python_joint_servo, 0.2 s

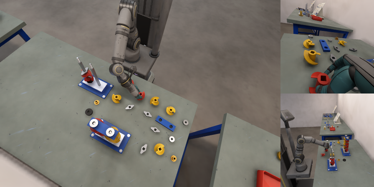R joints 6 8 22 114 54 50 -54, 395 235 802, -36 34 -87, 69 72 0, 17, tips 13 18 104, 13 60 105, 5 36 62. Torso joints 314. Base. Camera 707 327 1502, -41 -12 -90, -44 90 8
arm.servo_j([0.113, 0.131, 0.381, 1.996, 0.935, 0.877, -0.947])
arm.gripper.move(0.017)
arm.move_thumb(0.013, 0.018, 0.104)
arm.move_index(0.013, 0.060, 0.105)
arm.move_middle(0.005, 0.036, 0.062)
torso.move(0.314)
base.move(0.000, 0.000, 0.000)

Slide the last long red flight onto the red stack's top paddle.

arm.gripper.move(0.010)
arm.move_thumb(0.013, 0.024, 0.105)
arm.move_index(0.013, 0.056, 0.105)
arm.move_middle(0.005, 0.037, 0.062)
